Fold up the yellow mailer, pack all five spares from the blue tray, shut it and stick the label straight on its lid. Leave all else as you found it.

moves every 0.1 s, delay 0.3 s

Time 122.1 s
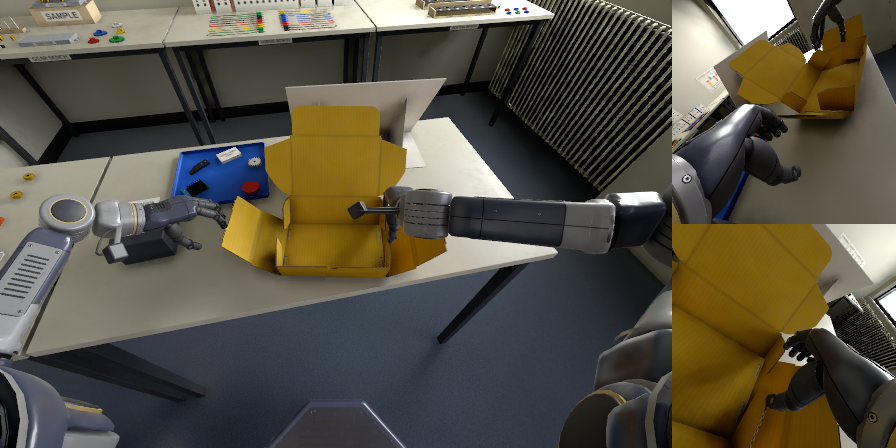C552 R530629352500599512504488599076t514504625i521598624m504592625r487592622l473590609e603562297 L427630345531594513429531437056t515489625i521417625m504417625r488417622l473414609e383599248 E500552

R501485509t500501500i500499500
R501488511
R501493507
hold
hold
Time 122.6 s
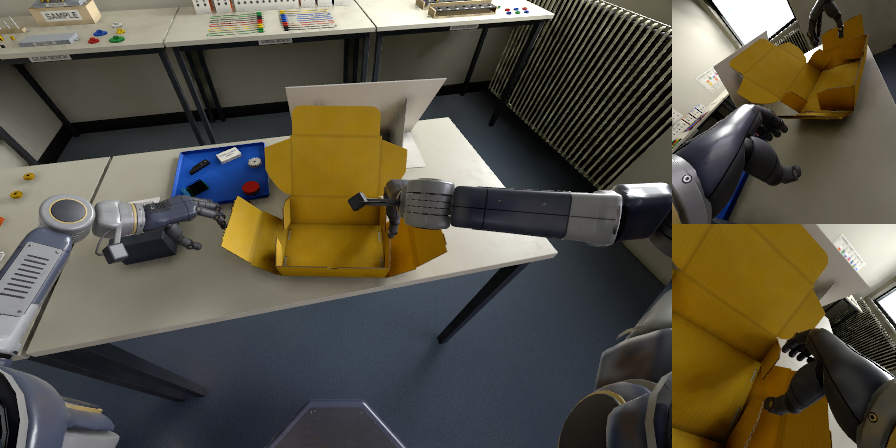C552 R530625354500599512504488599076t515501624i521591625m504592625r487592622l473590609e603558297 L427630345531594513429531437056t515489625i521417625m504417625r488417622l473414609e383599248 E500552

hold
R500500499t498491501i499499502m500513500r500509500l500508497
Rt497486499
Rt497481496i499500501m500512500r500508500l500508496
Rt497479492i500505500r500506500l499508496
Rt498484493i500506500r500506500l499507496
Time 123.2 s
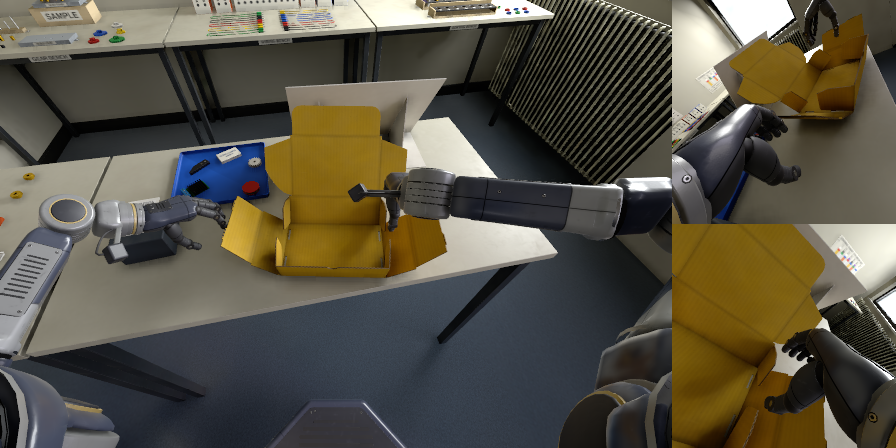C552 R530623357500599512504488599078t515500624i521592625m504594625r487594622l473592608e602558298 L427630345531594513429531437056t515489625i521417625m504417625r488417622l473414609e383599248 E500552

Ri500506500
Ri501507499
Ri501508498
hold
hold
